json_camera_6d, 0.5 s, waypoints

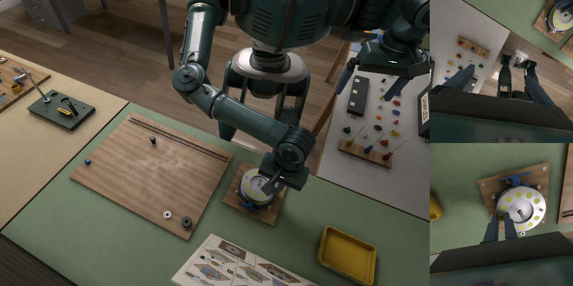R 167 126 664, -2 58 81, -90 -37 24, 13. L 381 -130 601, -2 58 81, -98 -17 10, 110. Base. Camera 681, 2 -58 -81
{"right": {"position": [0.167, 0.126, 0.664], "rotation": [-0.442, 0.722, -0.533, -0.897, -0.371, 0.242], "gripper": 0.013}, "left": {"position": [0.381, -0.130, 0.601], "rotation": [-0.193, 0.794, -0.576, -0.981, -0.169, 0.095], "gripper": 0.110}, "base": [0.000, 0.000, 0.000]}

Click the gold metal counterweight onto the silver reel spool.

{"right": {"position": [0.167, 0.133, 0.672], "rotation": [-0.448, 0.722, -0.527, -0.894, -0.374, 0.247], "gripper": 0.000}, "left": {"position": [0.381, -0.130, 0.602], "rotation": [-0.193, 0.793, -0.577, -0.981, -0.169, 0.095], "gripper": 0.110}, "base": [-0.001, 0.000, 0.000]}
